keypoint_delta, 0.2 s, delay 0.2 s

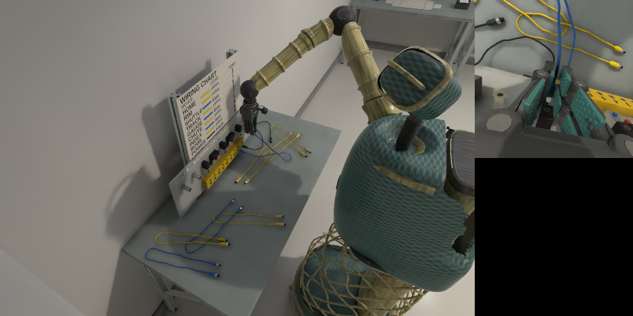R 25 921 1142, 1 100 -1, -50 0 -86, 10. Base. Camera 1109, -3 70 71, 100 5 0

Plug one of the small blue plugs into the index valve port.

R498499500497500490507500507 B500500500
